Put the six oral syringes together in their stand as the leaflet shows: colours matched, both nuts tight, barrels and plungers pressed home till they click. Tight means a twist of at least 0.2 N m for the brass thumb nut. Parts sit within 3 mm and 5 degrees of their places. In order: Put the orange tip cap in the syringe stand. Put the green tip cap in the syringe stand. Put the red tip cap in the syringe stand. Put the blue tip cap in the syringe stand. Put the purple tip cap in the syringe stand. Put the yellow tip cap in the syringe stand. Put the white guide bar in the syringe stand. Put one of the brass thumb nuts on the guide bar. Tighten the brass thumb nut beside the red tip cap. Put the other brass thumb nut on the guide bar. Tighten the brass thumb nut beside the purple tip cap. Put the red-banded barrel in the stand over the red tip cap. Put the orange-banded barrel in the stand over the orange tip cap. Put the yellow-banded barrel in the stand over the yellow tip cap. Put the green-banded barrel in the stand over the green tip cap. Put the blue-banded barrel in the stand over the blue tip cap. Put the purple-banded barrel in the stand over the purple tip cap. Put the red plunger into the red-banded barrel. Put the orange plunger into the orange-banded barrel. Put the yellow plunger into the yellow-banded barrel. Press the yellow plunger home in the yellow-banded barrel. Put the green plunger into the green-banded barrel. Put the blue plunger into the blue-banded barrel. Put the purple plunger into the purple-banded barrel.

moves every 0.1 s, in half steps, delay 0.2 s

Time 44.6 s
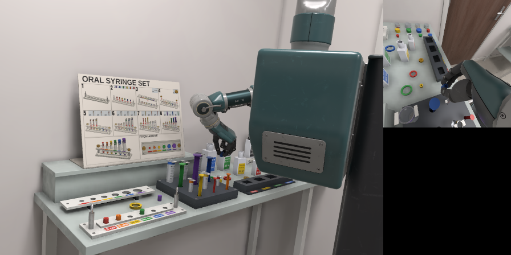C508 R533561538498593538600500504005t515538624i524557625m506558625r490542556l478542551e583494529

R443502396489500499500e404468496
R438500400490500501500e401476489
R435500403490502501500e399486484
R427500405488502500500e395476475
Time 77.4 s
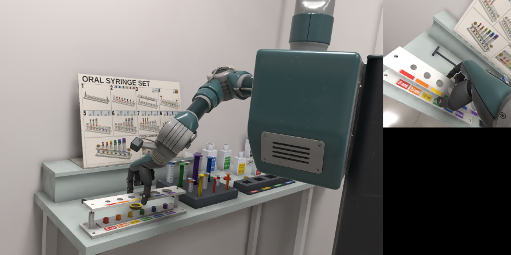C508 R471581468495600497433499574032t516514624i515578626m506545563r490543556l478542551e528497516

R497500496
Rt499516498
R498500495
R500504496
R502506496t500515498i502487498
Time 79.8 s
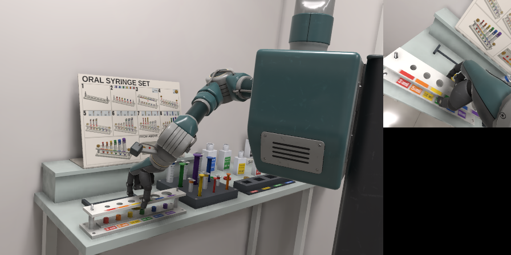C508 R471584468495600497433499574032t515515624i515578625m506545563r490543556l478542551e527499515

R499498493
R503500495t501517497i502483497
R505500496
R504502497t500516498
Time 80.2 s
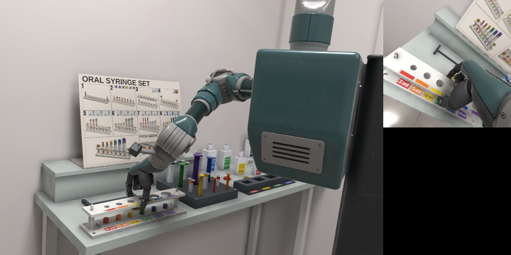C508 R471584467495600497433499574032t515515624i515578625m506545563r490543556l478542551e527499515

R503504499
R500502500t500518497i501481497
hold
R501502498
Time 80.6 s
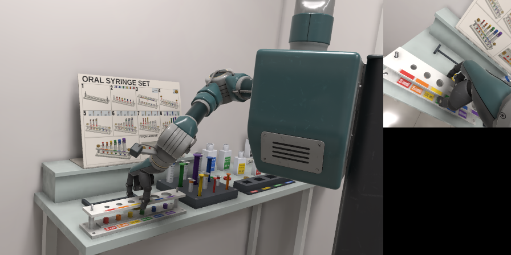C508 R471585467494600497433499574032t515515624i515578625m506545563r490543556l478542551e527499515

hold
R501498498i502482497
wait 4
R499500497t500510499i501490499
Rt500501500i500499500
Rt500499500i500501500
Rt500499500i500501500
Rt500498500i500502500
Rt500498500i500502500
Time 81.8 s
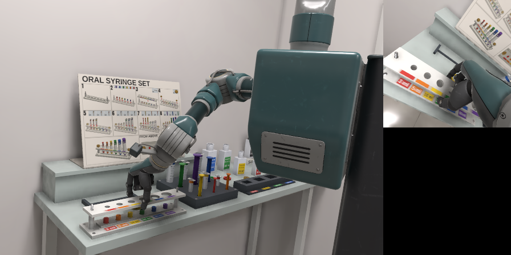C508 R471585468495600497433499574036t515512624i515581625m506545563r490543556l478542551e527499515

R502500496t500492500i500507500m500499504r500499502l500499501
Ri500507500m500498507r500498506l501497503
Rt500495500m500498507r500499504l500498504
Rm500500506r500497504l501499506
R501490498m500501505r500498504
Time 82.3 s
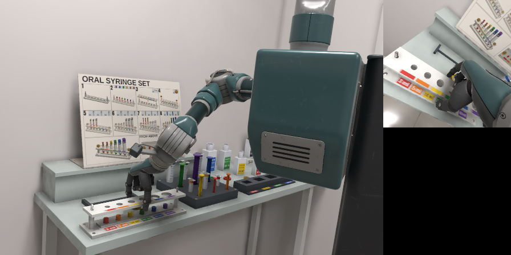C508 R471585467495600497433499574045t515505624i514588625m506543569r490541560l478540554e527499515

R501474498l501500504
R506458510500502500500
R518450535501508498500r500501502
R529450564501512498500
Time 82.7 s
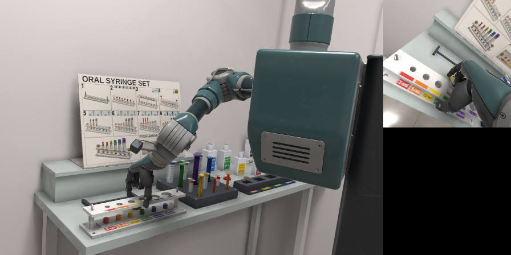C508 R471580468495600497433499574047t515505624i515588625m506544574r490539564l479539559e529496516

R537458582500514500500
R540468593500516500500
R541474596501518498500
R541476596501518498500e596480525
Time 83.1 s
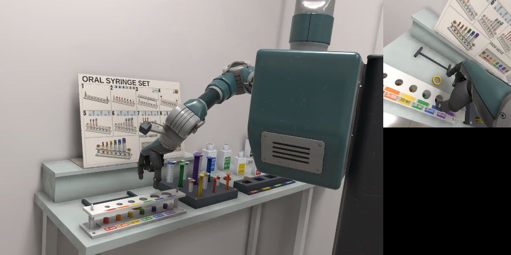C508 R478571485495600498441499581047t515505624i515588625m506544574r490540566l479540559e546490524

R541476596501518498500
R541476596501518498500
R543476596501518498500
R541476596501518498500
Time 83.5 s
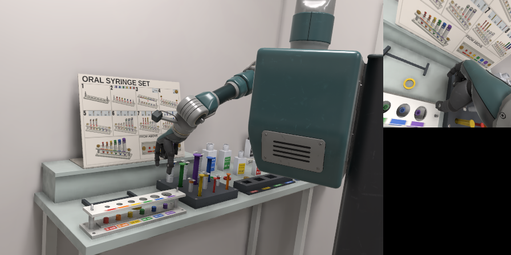C508 R488566509496600498454500589047t515505624i515588625m506544574r490540566l479540559e566487528

R541476596501518498500
R541476596501518498500
R541476596500518500500
R541476596503518499500
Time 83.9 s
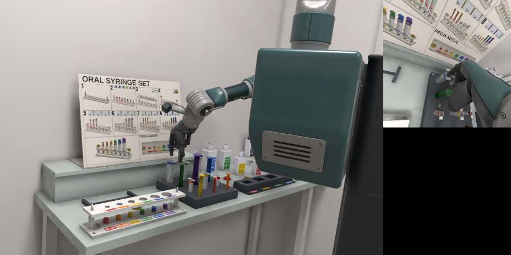C508 R496561527497600498464500593047t515505624i515588625m506544574r490540566l479540559e583488528

R543476596503518499500e549502490
R541476596501518498500
R541474596501518498500
R543474596501518498500
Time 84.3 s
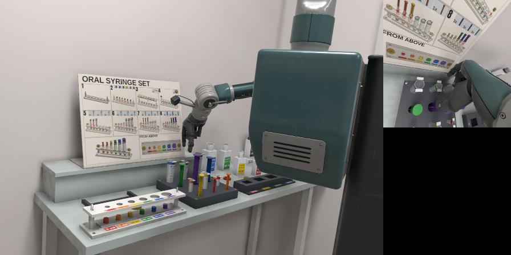C508 R506556551498600499478501598047t515505624i515588625m506544574r490540566l479540559e594489527

R543476596503518499500
R542476594503518499500
R541476596501518498500
R541476596501518498500e495494502
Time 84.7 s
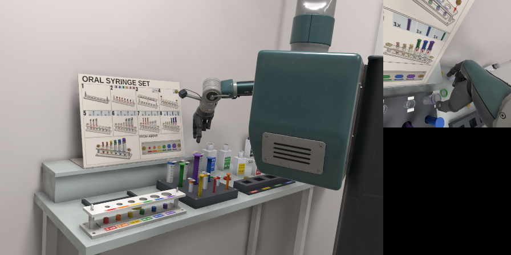C508 R514551572498600500491500600047t515505624i515588625m506544574r490540566l479540559e598491526

R541478596503518499500e487486502
R543486596503518499500e482490504
R545496597503518499500
R541516588501518498500
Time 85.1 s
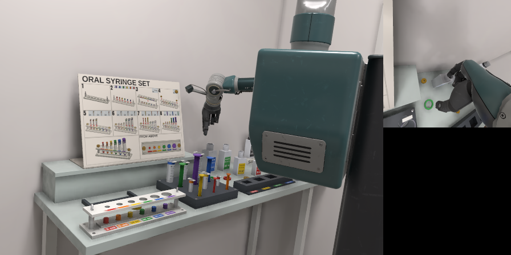C508 R522548591499600500503500600047t515505624i515588625m506544574r490540566l479540559e596489526

R531538572501514498500
R521550548503510499500
R511544522
R505530503
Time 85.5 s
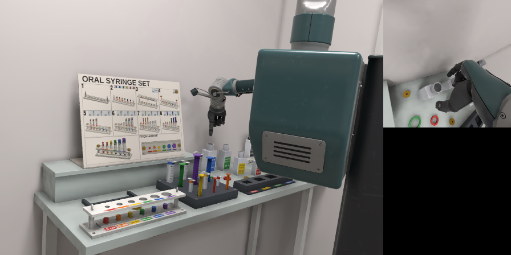C508 R529556608500600500514500599047t515505624i515588625m506544574r490540566l479540559e589490528

hold
hold
hold
hold
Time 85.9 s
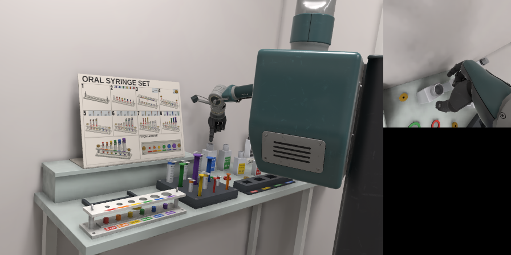C508 R529559608500600500514500599047t515505624i515588625m506544574r490540566l479540559e588491528

hold
Rt500499500i501502500m500500503
Rt500494501i504508501m499504521
Rt500488500i506511501m498519540
Rt501486499i506514499m500549544
Rt501490498i505509498m501557528
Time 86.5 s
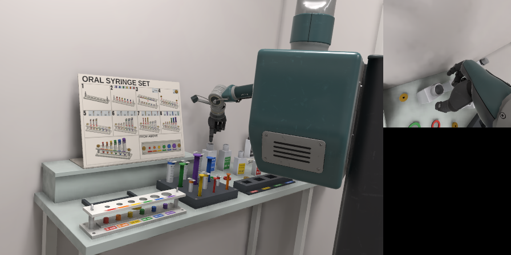C508 R529559608500600500514500599060t514498625i518597626m505548598r490540566l479540559e588491528

Rm502534509
Rm501518499
Rm500507499
Rt500502501i501498501m500498500
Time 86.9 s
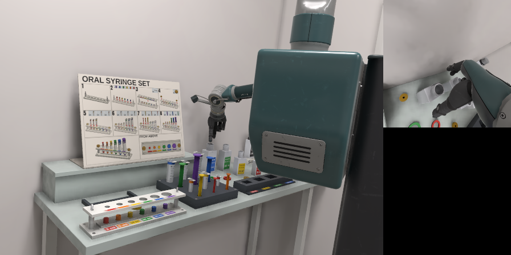C508 R529559608500600500514500599096t515488623i523606624m506603625r490540566l479540559e588491528

R500498496t500507501i500492501m500489500
R500500496498500499500t500512501i500489501m500488500
Rt500513501i500488500m500488500
Ri500489500m500488500
